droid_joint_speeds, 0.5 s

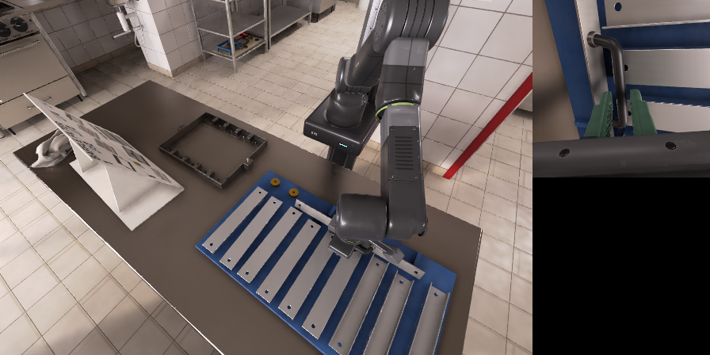R joints -26 57 56 8 83 -64, 600 229 931, -30 1 -95, 95 -2 -30, 19. Torso joints 480. Base. Camera 923 223 1510, -51 -37 -78, -57 82 -2

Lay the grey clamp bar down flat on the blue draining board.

[0.00, 0.02, 0.02, 0.00, -0.03, -0.01, 0.83, 0.000, 0.000, 0.000, 0.000]
